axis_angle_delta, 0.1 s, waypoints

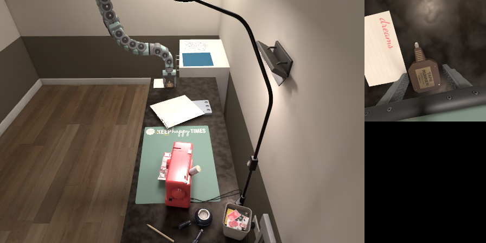R 570 -68 -4, 0 0 -100, 100 7 0, 82. Base. Camera 685 -1896 1148, 0 76 -65, 100 0 0

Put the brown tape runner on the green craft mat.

position: -0.1 0.0 0.1; rotation: 0.21 -0.12 0.97 0.2; gripper: 4.2
base: 0.0 0.0 0.0
